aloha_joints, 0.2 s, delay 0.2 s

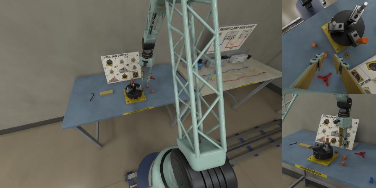R joints 5 39 105 1 37 32, 780 -55 131, -1 2 -100, 62 79 1, 42. Torso joints 167. Camera 57 189 745, 65 -17 -74, -26 -97 0
[0.079, 0.678, 1.835, 0.025, 0.641, 0.565, 0.24, 0.167]

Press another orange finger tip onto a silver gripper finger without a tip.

[0.104, 0.735, 1.859, -0.010, 0.544, 0.600, 0.24, 0.167]
